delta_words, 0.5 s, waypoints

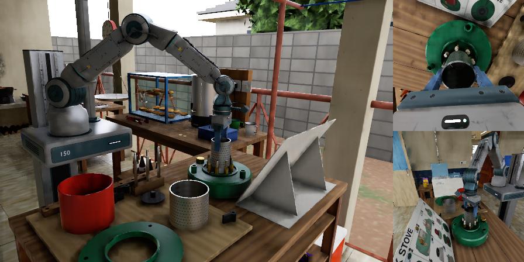R 100 316 997, 0 100 0, -37 0 -93, 74. Camera 1279, 1 26 97, 100 -2 0

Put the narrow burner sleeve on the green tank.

R down 24 tipaway 0 open 12
